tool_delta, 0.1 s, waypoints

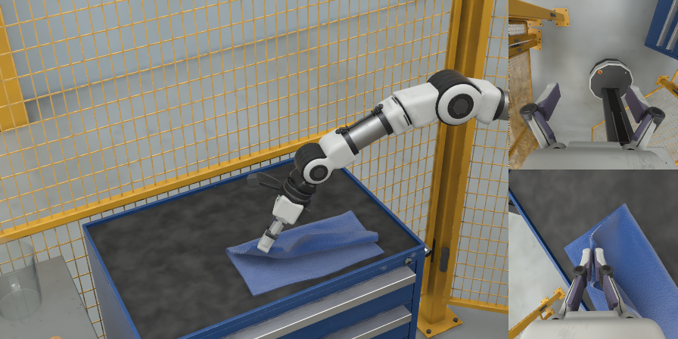R -22 1112 1279, -49 86 -14, 12 22 97, 4. L 504 1001 768, 0 100 0, -44 0 90, 96. Camera 2148, -2 58 81, 100 4 0

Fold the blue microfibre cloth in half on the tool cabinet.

R484469543501503508497 L500500500500500500500
